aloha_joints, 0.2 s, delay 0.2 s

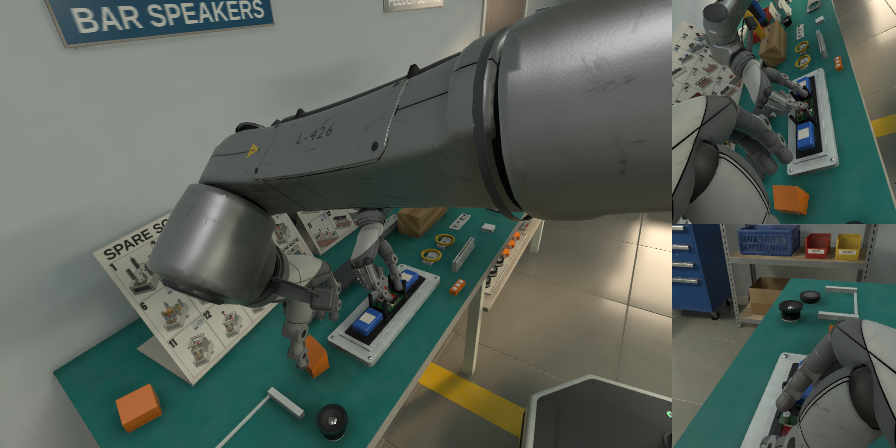R joints 68 4 -60 50 110 -65 -26, 579 200 63, -57 15 -81, 20 98 4, 12, tips 15 31 134, 16 71 136, 7 47 81, -10 43 72. L joints 84 90 -96 88 144 -63 -81, 566 486 218, 0 0 -100, -21 98 0, 66, tips 12 -10 134, 26 -92 135, 7 -92 135, -11 -44 71. Torso joints 704. Base. Camera 347 744 565, 48 -73 -49, -86 -49 -11
[1.461, 1.563, -1.670, 1.544, 2.509, -1.096, -1.406, 0.64, 0.012, -0.010, 0.134, 0.026, -0.092, 0.135, 0.007, -0.092, 0.135, -0.011, -0.044, 0.071, 1.186, 0.073, -1.050, 0.876, 1.917, -1.136, -0.455, 0.12, 0.015, 0.031, 0.134, 0.016, 0.071, 0.136, 0.007, 0.047, 0.081, -0.010, 0.043, 0.072, 0.704, 0.000, 0.000, 0.000]

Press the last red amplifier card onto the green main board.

[1.460, 1.563, -1.670, 1.544, 2.509, -1.095, -1.407, 0.64, 0.012, -0.010, 0.134, 0.026, -0.092, 0.135, 0.007, -0.092, 0.135, -0.011, -0.044, 0.071, 1.185, 0.111, -1.089, 0.984, 1.867, -1.075, -0.399, 0.12, 0.016, 0.030, 0.134, 0.016, 0.070, 0.136, 0.007, 0.047, 0.081, -0.011, 0.043, 0.071, 0.704, 0.000, 0.000, 0.000]
